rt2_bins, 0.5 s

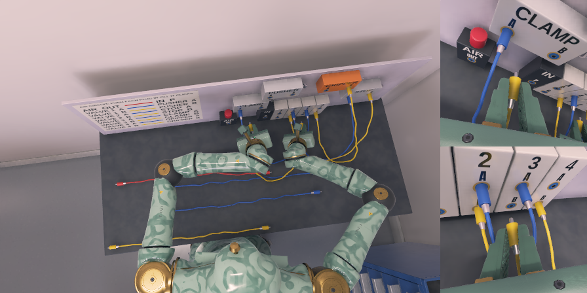R 642 -248 107, 74 -28 -62, 5 -89 46, 13. L 593 -34 222, 71 5 -70, 29 -93 22, 13. Base. Camera 269 65 1305, 23 1 -97, 4 -100 0

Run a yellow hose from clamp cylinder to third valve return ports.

0 156 112 94 121 130 147 255 166 99 122 125 126 106 255 128 128 128
